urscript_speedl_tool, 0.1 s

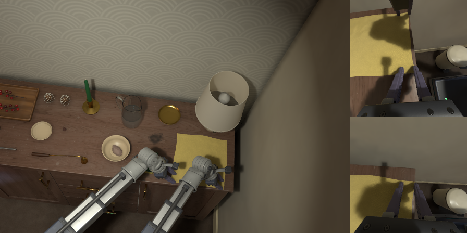R 373 1577 464, 50 86 -6, -12 0 -99, 28. L 164 1576 487, 51 86 -6, -12 0 -99, 26. Camera 1599, 10 89 44, 99 -11 0

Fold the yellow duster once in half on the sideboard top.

speedl(in_tool([0.004, -0.001, 0.021, -0.02, -0.17, -0.01]), a=5) # right
rq_move(166) # right
speedl(in_tool([0.007, 0.002, 0.024, -0.01, -0.08, -0.01]), a=5) # left
rq_move(172) # left
